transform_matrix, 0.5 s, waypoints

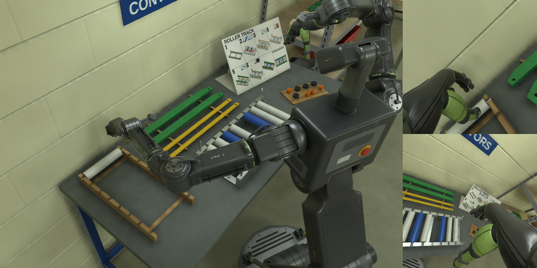R 296 -11 522, 0 0 -100, 100 0 0, 96, tips 15 -12 123, 21 106 124, 4 106 125, -13 107 122, -28 104 102. L 528 609 148, 22 5 -97, -95 -22 -23, 44, tips 16 -18 125, 24 -76 126, 6 -76 126, -10 -40 66, -21 -40 59. Base. Camera -532 752 1156, 65 -31 -70, -43 -90 0
right matrix: 0.001 1.000 -0.001 0.296 1.000 -0.001 0.000 -0.011 0.000 -0.001 -1.000 0.522; gripper: 0.096; thumb: 0.015 -0.012 0.123; index: 0.021 0.106 0.124; middle: 0.004 0.106 0.125; ring: -0.013 0.107 0.122; little: -0.028 0.104 0.102
left matrix: 0.222 -0.950 0.220 0.528 -0.975 -0.217 0.048 0.609 0.002 -0.226 -0.974 0.148; gripper: 0.044; thumb: 0.016 -0.018 0.125; index: 0.024 -0.076 0.126; middle: 0.006 -0.076 0.126; ring: -0.010 -0.040 0.066; little: -0.021 -0.040 0.059
base: 0.000 0.000 0.000

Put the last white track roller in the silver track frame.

right matrix: 0.001 1.000 -0.002 0.296 1.000 -0.001 0.000 -0.010 0.000 -0.002 -1.000 0.522
left matrix: 0.424 -0.886 0.186 0.523 -0.906 -0.415 0.086 0.707 0.001 -0.206 -0.979 0.093; thumb: 0.015 -0.018 0.125; index: 0.024 -0.077 0.126; ring: -0.010 -0.040 0.065
